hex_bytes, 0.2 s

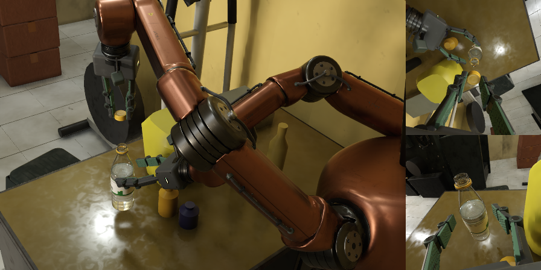R -118 853 992, -78 47 41, 46 -1 89, 86. L -148 657 999, 2 98 18, -100 0 9, 30. Camera 989, 5 58 81, 100 -9 0

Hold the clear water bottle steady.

80280F89481A7FE80B602800800800800800800D20
